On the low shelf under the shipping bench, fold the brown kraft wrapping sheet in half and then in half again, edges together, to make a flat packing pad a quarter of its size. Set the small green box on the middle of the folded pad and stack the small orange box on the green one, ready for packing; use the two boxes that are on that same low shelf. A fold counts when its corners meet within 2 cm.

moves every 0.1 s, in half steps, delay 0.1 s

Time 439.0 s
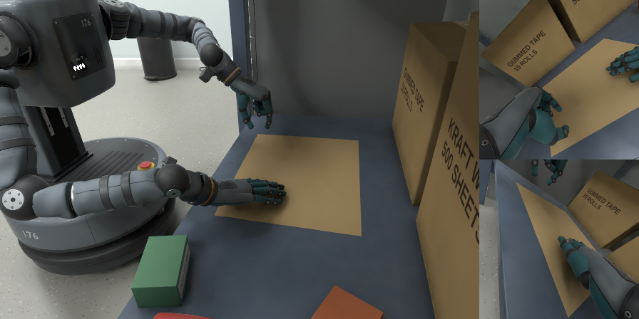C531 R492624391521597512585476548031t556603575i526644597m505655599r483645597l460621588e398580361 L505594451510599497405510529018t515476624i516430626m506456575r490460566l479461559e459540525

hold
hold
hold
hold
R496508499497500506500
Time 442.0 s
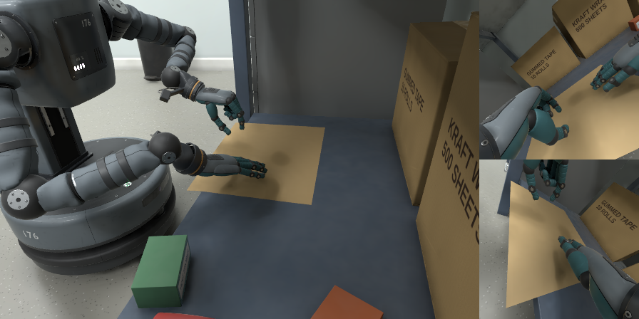C531 R483616406513599510580484557030t556603575i526642599m505654602r483643599l460621588e397582364 L488596453539591488413541527017t515476624i515432625m506456575r490460566l479461559e448548532

R517498481500496500500 L483504502497500491500
R533496460501490499500 L469508505495500483500
R541496453500488497500 L463508505495500480500
R542496451499488499500 L462510506495500483500
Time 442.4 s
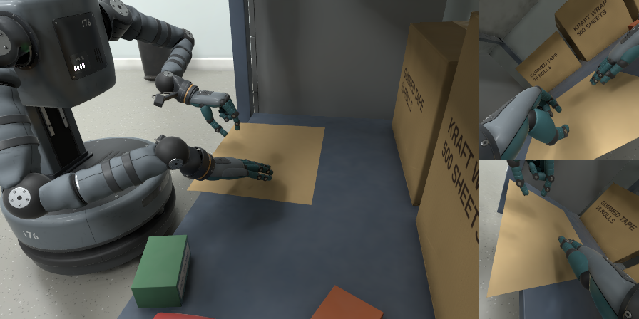C531 R488616401513599511577483561030t556603575i526642599m505654602r483643599l460621588e401580362 L484597453546588486416548526017t515476624i515432625m506456575r490460566l479461559e446549532

R551496440499484501500 L453522509496500484500
R559496429497482503500 L446532513496500484500
R559494432497480503500 L449532513496500487500
R551498443499482501500 L460526513496500490500
